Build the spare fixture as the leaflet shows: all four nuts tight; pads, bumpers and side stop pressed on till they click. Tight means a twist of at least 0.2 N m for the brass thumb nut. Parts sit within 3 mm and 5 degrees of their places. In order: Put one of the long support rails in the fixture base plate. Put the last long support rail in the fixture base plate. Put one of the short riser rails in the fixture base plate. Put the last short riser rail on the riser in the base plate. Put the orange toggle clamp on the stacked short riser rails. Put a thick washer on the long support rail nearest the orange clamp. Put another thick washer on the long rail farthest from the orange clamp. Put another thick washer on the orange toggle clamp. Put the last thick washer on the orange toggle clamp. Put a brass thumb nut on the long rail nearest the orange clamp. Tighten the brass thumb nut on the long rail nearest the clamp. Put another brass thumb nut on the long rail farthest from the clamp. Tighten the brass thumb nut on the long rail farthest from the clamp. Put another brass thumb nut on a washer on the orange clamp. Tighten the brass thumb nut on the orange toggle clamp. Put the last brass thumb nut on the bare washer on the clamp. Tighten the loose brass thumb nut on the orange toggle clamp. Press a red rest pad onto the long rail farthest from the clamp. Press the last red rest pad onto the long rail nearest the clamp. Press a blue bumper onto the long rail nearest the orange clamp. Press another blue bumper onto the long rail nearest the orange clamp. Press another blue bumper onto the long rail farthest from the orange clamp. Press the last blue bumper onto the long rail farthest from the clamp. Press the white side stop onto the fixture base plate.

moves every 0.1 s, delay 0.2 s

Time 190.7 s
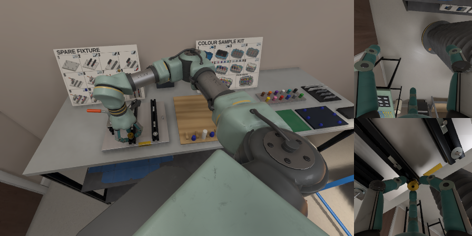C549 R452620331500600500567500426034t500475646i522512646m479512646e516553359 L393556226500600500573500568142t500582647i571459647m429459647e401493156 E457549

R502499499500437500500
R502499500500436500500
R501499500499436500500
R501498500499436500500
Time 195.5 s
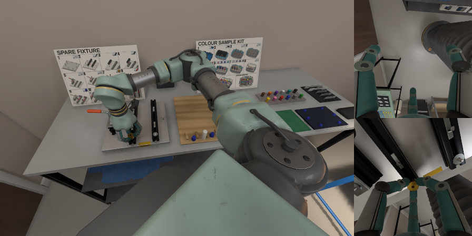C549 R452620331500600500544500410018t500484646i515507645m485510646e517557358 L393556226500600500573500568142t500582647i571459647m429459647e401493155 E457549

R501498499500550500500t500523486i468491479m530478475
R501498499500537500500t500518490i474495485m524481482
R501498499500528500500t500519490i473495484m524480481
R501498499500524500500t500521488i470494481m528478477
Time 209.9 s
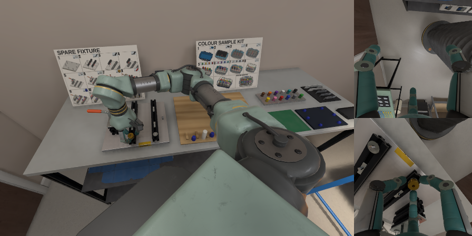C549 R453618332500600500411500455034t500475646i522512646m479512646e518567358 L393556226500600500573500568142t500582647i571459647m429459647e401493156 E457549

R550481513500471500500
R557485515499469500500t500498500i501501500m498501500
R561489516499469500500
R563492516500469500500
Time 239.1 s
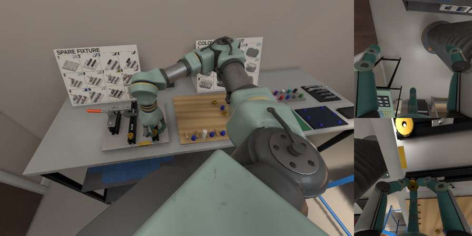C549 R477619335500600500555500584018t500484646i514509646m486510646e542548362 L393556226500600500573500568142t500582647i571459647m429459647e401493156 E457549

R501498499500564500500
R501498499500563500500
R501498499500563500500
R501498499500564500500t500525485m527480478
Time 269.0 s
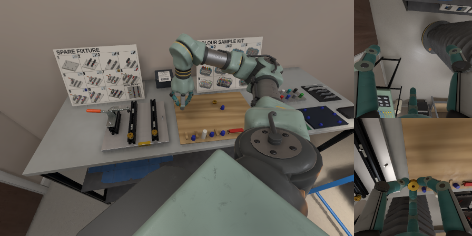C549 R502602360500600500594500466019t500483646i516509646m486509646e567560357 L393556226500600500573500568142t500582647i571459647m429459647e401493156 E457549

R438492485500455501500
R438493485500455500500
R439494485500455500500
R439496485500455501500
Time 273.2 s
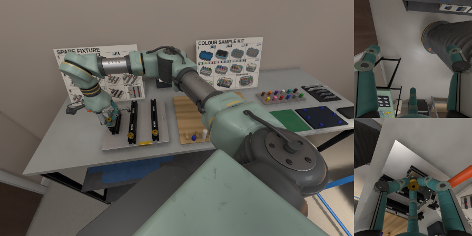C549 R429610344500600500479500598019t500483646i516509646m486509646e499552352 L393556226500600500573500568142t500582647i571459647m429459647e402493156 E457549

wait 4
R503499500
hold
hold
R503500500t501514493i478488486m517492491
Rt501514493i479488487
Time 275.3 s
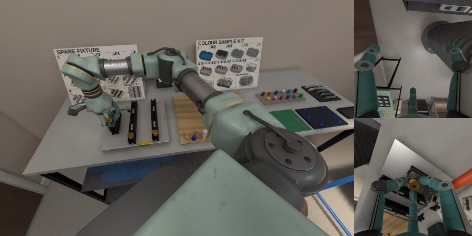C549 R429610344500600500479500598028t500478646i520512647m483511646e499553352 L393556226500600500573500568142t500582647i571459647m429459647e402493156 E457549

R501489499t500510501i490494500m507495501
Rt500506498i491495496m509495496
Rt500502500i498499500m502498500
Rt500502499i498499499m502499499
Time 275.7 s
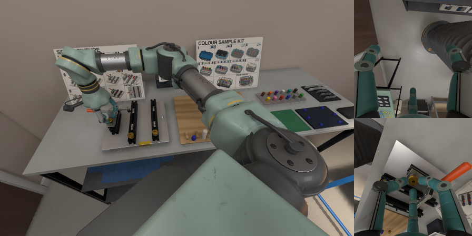C549 R429605344500600500479500598017t500484647i515508647m486508647e499549352 L393556226500600500573500568142t500582647i571459647m429459647e402493156 E457549

Rt500514494i485491492m515491491
Rt500501501i499500501m501499501
Rt500499501i500500501m500500501
Rt500509495i487493492m513493492
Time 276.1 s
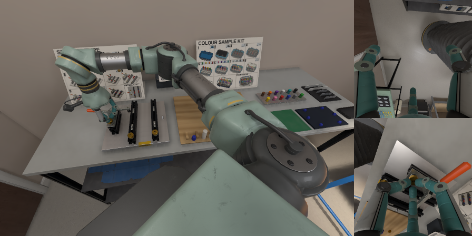C549 R429605344500600500479500598000t500492643i507503643m494503643e499549352 L393556226500600500573500568142t500582647i571459647m429459647e402493156 E457549

Rt500500501i501501502m498502502
Rt500504498i494497497m506497497
Rt500512493i485492489m516491489
R501499500500497500500t500498502i503502502m497502502
R501499500500479500500
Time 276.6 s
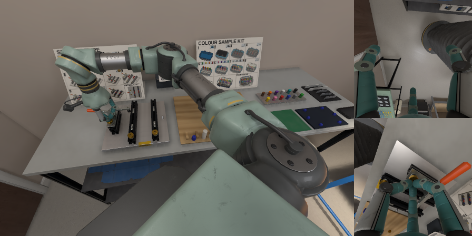C549 R429605344500600500479500598000t500491644i507503644m494503644e499549352 L393556226500600500573500568142t500582647i571459647m429459647e402493156 E457549

R501499500500458500500
R502499500500444500500
R502499500500444500500e498494499
R502499500500461501500
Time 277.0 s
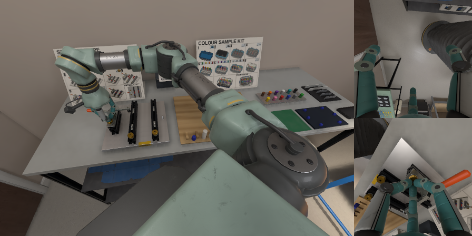C549 R429605344500600500449500586006t500489647i510505646m491505646e499546352 L393556226500600500573500568142t500582647i571459647m429459647e402493156 E457549

R502499500499481501500
hold
R501499500500499500500
hold
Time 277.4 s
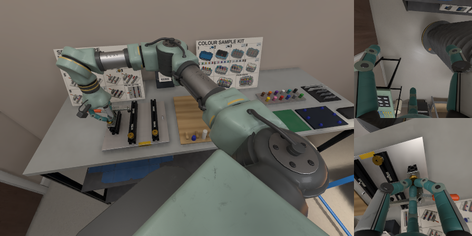C549 R429606344499600500417500556006t500489647i510506647m491505647e500546352 L393556226500600500573500568142t500582647i571459647m429459647e402493156 E457549

hold
R501501499
R500504499
R501507499
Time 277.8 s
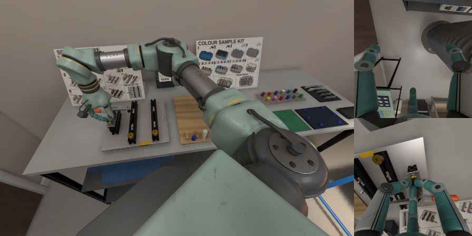C549 R429606344500600500417500555006t500489647i510506647m491505647e499546352 L393556226500600500573500568142t500582647i571459647m429459647e402493156 E457549

R501507500500504500500
R502506500500522499500m499501500
R502506500499542499500
R502506500499557499500
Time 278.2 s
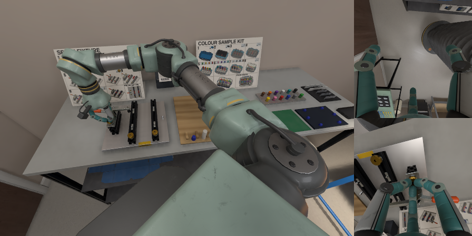C549 R428607344499600500417499556006t500488647i510505646m491505646e499547352 L393556226500600500573500568142t500582647i571459647m429459647e401493156 E457549

R502506500499562500500m499501501
R502506500500563500500t500501499e499519499
R502506500500562500500i501502502m499502502
R502506500499562499500
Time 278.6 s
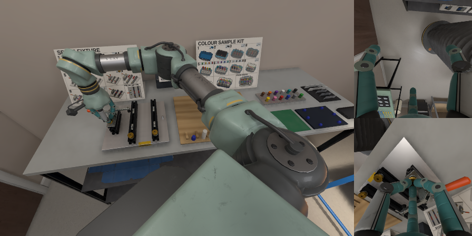C549 R428607344500600500474500596007t500488647i510505646m490505646e498550352 L393556226500600500573500568142t500582647i571459647m429459647e401493156 E457549

R502506500499562500500
R503506499499563500500e497520498
R503507499500563500500i501503502e499521498
R503507499499563499500e498520497
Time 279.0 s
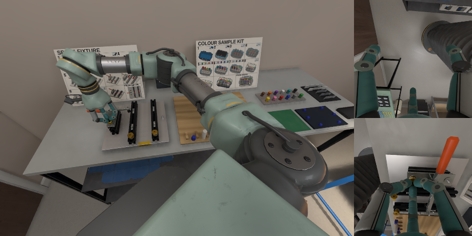C549 R428607344500600500540500592006t500488646i509505646m490506646e498554352 L393556226500600500573500568142t500582647i571459647m429459647e401493156 E457549

R503507499499563499500e499513498
R502507499499563499500e499509498
R502507499499562500500e500508499
R502507498500562500500i501504502e500506499
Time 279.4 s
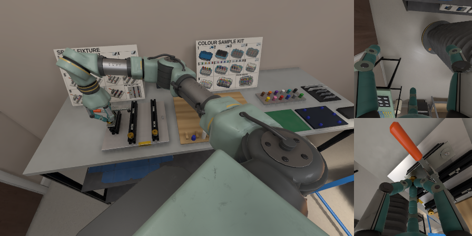C549 R428607344499600500593500536006t500489646i510505646m491506646e498558352 L393556226500600500573500568142t500582647i571459647m429459647e401493156 E457549

R502507498499562500500m498501502e499506499
R502507498499563499500e498507498
R502508498499563500500m497501502e499506499
R502508498499563500500e498506499
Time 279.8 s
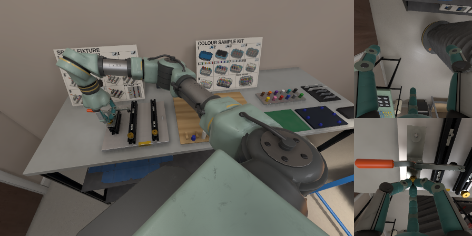C549 R428607344499600501592501460006t500489646i510505647m491506646e497559352 L393556226500600500573500568142t500582647i571459647m429459647e401493156 E457549

R502508499500562500500e499506499
R501508499499562500500e499506499
R501508499499562500500i501505502m496502502e499506499
R501508499499562500500e500507499
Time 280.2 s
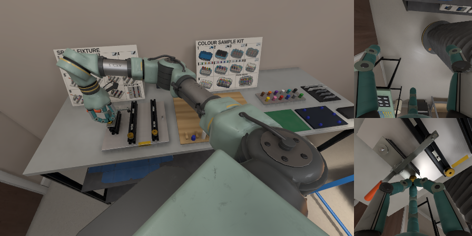C549 R428607344499600500537501407006t500489646i510505647m491505647e497559352 L393556226500600500573500568142t500582647i571459647m429459647e401493156 E457549

R501507499500563499500e498506498
R501507499500563499500i501506502m495502502e497504498
R501507500500563500500e499505499
R501507500500562500500t500500501i501507502m495503502e499505499
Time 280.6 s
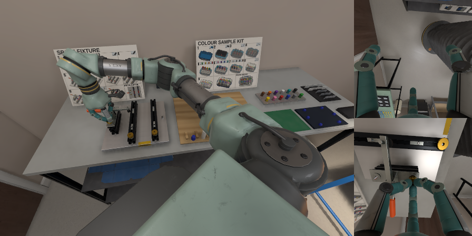C549 R428607344499600500461500408006t500489646i510504646m491505646e497559352 L393556226500600500573500568142t500582647i571459647m429459647e401493156 E457549

R501507500500562500500e498510498
R501507500500562500500t500499501e497513497
R501507500500559500500i501507502
R501507500500541500500
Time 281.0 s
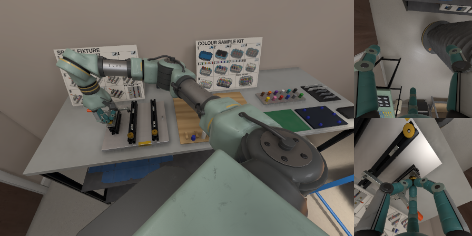C549 R428607344500600500407500463006t500490646i510505646m491506646e497560352 L393556226500600500573500568142t500582647i571459647m429459647e401493157 E457549

Rt500498501i502507502m495502502
R501507500500506500500t500497501
hold
hold
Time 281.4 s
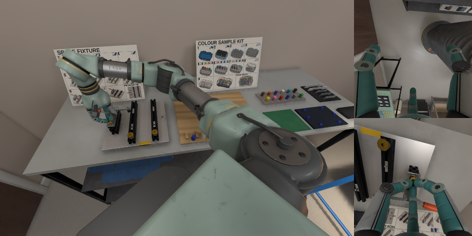C549 R428607344500600500401500517006t500490646i509506646m490506646e496563351 L393556226500600500573500568142t500582647i571459647m429459647e401493157 E457549

R501503501m496503503
R501499501499497500500i503506503
R501498501500478500500t500497502
R502497501500457500500t500498501i504504502
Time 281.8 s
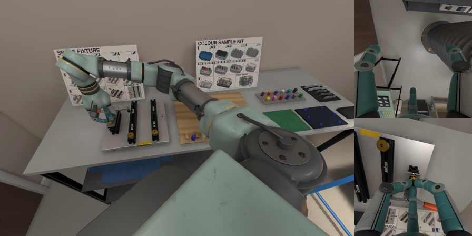C549 R428607344500600500401500517006t500489646i509507646m490505646e496563351 L393556226500600500573500568142t500582647i571459647m429459647e401493156 E457549

R502497500500442500500t500501500
R502497499500437500500t500502499i500497499
R502497499500436500500i498495498m502500499
R502497499500436500500m503498498
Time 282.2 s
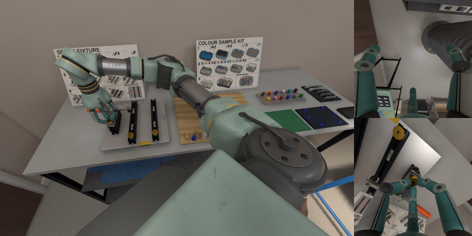C549 R428606344500600500411500455014t500488647i512511648m486508649e498557351 L393556226500600500573500568142t500582647i571459647m429459647e402493156 E457549

R502498500500436500500m503498498
R502499500500436500500
R502499500499437500500e500491500
R502499500499437500500
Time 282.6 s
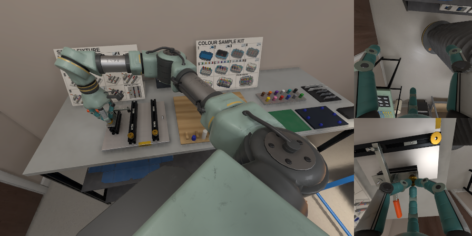C549 R428606344500600500462501408009t500489647i510507647m489506647e498553352 L393556226500600500573500568142t500582647i571459647m429459647e402493156 E457549

R501498500500437500500
R501499500500436501500
R501499500500436501500
R502499500500436500500
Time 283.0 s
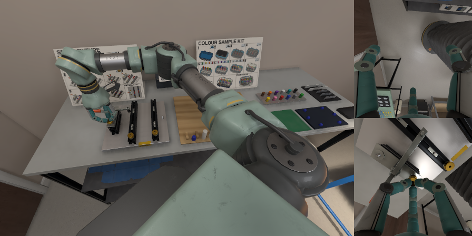C549 R428606344500600500549500413008t500489647i510507647m489506647e499547352 L393556226500600500573500568142t500582647i571459647m429459647e402493156 E457549

R502498500500436500500
R502498499500436500500
R502499500500437500500
R501499500500437500500
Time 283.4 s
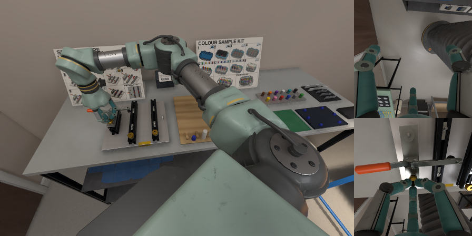C549 R428606344500600500597500475008t500489647i510507647m489506647e499543352 L393556226500600500573500568142t500582647i571459647m429459647e402493156 E457549

R501499500500436500500
R501498499499436500500e498496498
R502498499499436500500
R502498500500437500500
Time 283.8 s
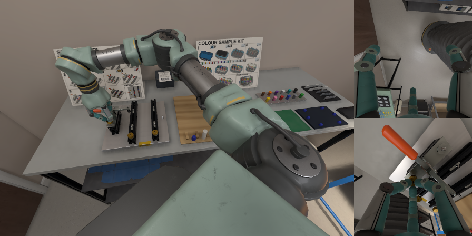C549 R428606344500600500585500553008t500489647i510507647m489506647e498539351 L393556226500600500573500568142t500582647i571459647m429459647e402493156 E457549

R502498500500436501500
R502499500500436501500
R502499500500436500500
R501499500500437500500
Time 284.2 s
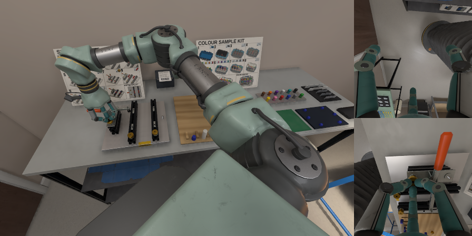C549 R429606343500600500520500598008t500489647i510506647m489506647e498537351 L393556226500600500573500568142t500582647i571459647m429459647e402493156 E457549

R501499500500436500500
R501499500500440500500
R502499500500459500500
R502499499500480500500
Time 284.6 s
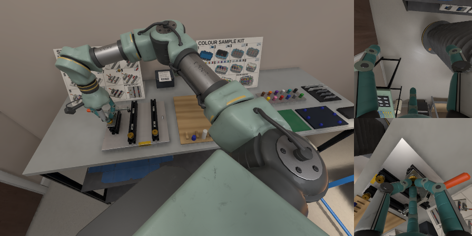C549 R429606344500600500452500588008t500489647i510506647m489506647e498534350 L393556226500600500573500568142t500582647i571459647m429459647e402493156 E457549

hold
hold
hold
R502501500
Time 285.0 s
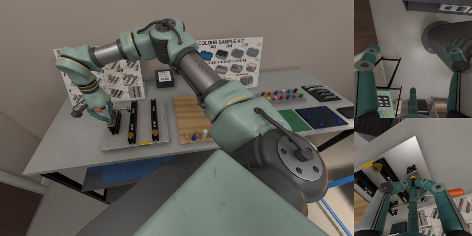C549 R429606344500600500431500572008t500489647i510507647m489506647e498533350 L393556226500600500573500568142t500582647i571459647m429459647e402493156 E457549

R502504500
R502506500
R502507500500504500500
R502507500499522500500m501500500
R502507500499543500500i499500500
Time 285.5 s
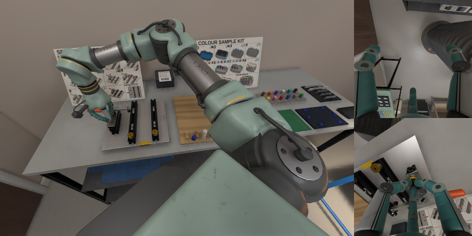C549 R428607344500600501432499573008t500488647i510506646m489506646e498534350 L393556226500600500573500568142t500582647i571459647m429459647e402493156 E457549

R502507500499557500500
R502506499499562500500i499501501
R502506499499563500500e501515503
R502506499499564500500m501500501e498515502
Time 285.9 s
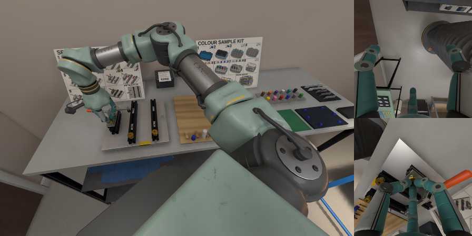C549 R428607344499600500486500599008t500488647i510505646m490506646e498536351 L393556226500600500573500568142t500582647i571459647m429459647e401493156 E457549

R502507499499564499500t500501499e500516502
R502507499500563499500
R502507499500563500500i499502501
R502507499500563500500
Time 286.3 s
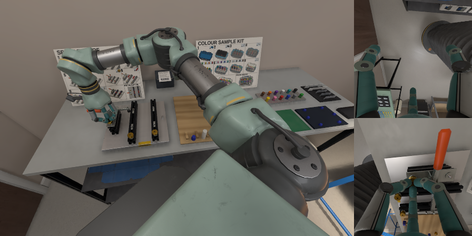C549 R428607344500600500553500585008t500488647i510505646m490506646e498539351 L393556226500600500573500568142t500582647i571459647m429459647e401493156 E457549

R502507500499564500500
R502507500499564500500
R502507500499564500500
R502507499500563500500i499503501
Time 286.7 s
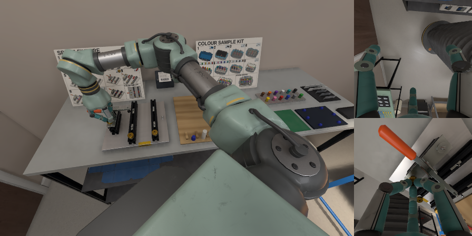C549 R428607344500600500599500512007t500489646i510505647m490506647e498543352 L393556226500600500573500568142t500582647i571459647m429459647e401493156 E457549

R502507499500563500500
R502507500500563500500
R502507500499564500500e500521501
R502507500499564500500
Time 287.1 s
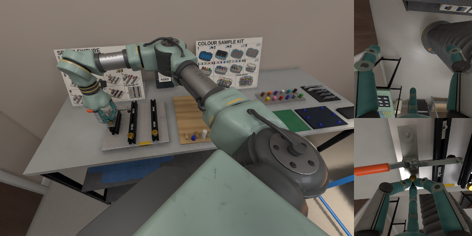C549 R428607344500600501584500446007t500489646i510505647m490506647e498545352 L393556226500600500573500568142t500582647i571459647m429459647e401493156 E457549

R502507500500564500500
R502507500500563500500i499504501
R502507500500563500500
R502507500500564500500
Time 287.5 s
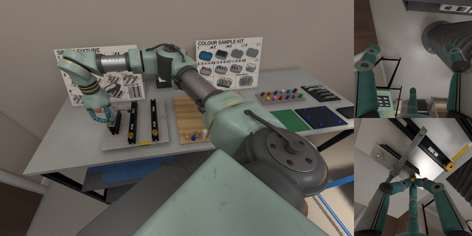C549 R428607344500600500510500401007t500489646i510505647m490506647e498551353 L393556226500600500573500568142t500582647i571459647m429459647e401493156 E457549

R502507500500564499500i499505501
R502507500500564499500
R502507500499564499500
R502507500500564500500
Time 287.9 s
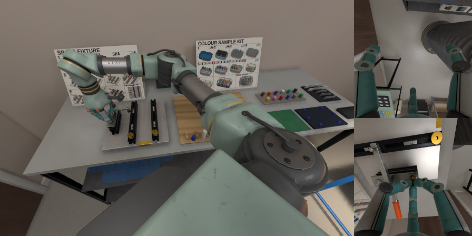C549 R428607344500600500436500423007t500489646i510505647m490506647e498556352 L393556226500600500573500568142t500582647i571459647m429459647e401493156 E457549

R502507500500563500500i499506501m500500501e497523496
R502507500500560499500
R502507500499542499500
hold
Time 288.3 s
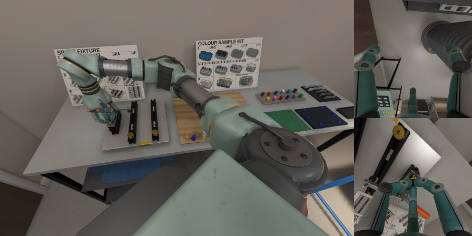C549 R428607344499600500400499491007t500489646i510505646m490506647e497561351 L393556226500600500573500568142t500582647i571459647m429459647e401493156 E457549

Ri500505501
Rm499500501
hold
Rt500500501i501505501m498500501
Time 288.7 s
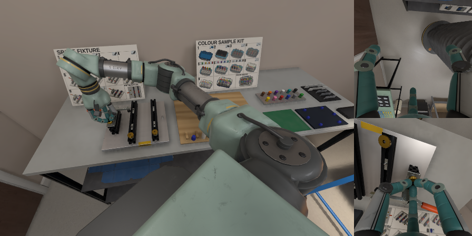C549 R428607344499600500400499509006t500489646i509507646m491506646e497562351 L393556226500600500573500568142t500582647i571459647m429459647e401493156 E457549

R503503499
R503500499500497499500i501504501
R502498499500478500500i502502501
R502497500500457500500m498499501
R502497500500443500500t500499500i502500501
R502496499500438500500i501498501
R502497499500438500500i500497500m501501500
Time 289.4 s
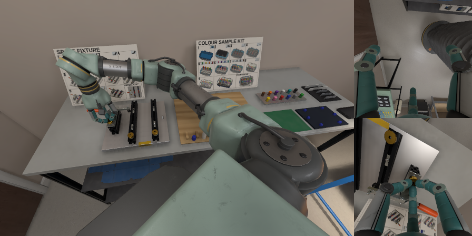C549 R429607344500600500401500484008t500489647i509510647m489505647e498560351 L393556226500600500573500568142t500582647i571459647m429459647e402493156 E457549

R501497500500437500500i499497499m501501499
R501498500500437500500m501500499
R501499500500437500500
R502499500500438500500i500499500
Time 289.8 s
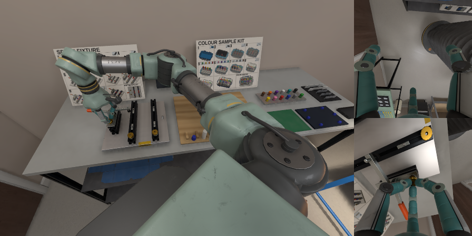C549 R429606344500600500441500419008t500488647i510507647m490506647e498554352 L393556226500600500573500568142t500582647i571459647m429459647e402493156 E457549

R502499500500438500500e500491500
R502498500500437500500
R501498500500437500500
R502499500500437500500
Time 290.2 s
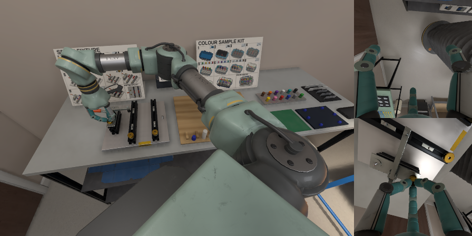C549 R428607344500600500526500404007t500488647i510506647m490506647e499549352 L393556226500600500573500568142t500582647i571459647m429459647e401493156 E457549

R501499500500437500500
R502499500500437500500
R502499500500437500500
R502499500499438500500
